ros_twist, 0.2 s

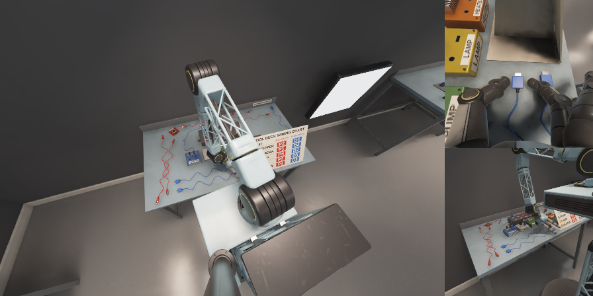R 411 -143 880, -10 -66 -75, -99 14 1, 35, tips 0 -30 176, 30 124 157, 0 28 178, -30 123 159. Camera 4 176 1891, 49 -21 -85, -40 -92 0

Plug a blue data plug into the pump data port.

twist: {linear: {x: -0.003, y: 0.001, z: -0.035}, angular: {x: -0.01, y: 0.01, z: 0.04}}
gripper: {position: 0.035}
thumb: {thumb_x: 0.000, thumb_y: 0.000, thumb_z: 0.000}
index: {index_x: 0.000, index_y: 0.000, index_z: 0.000}
middle: {middle_x: 0.000, middle_y: 0.000, middle_z: 0.000}
ring: {ring_x: 0.000, ring_y: 0.000, ring_z: 0.000}
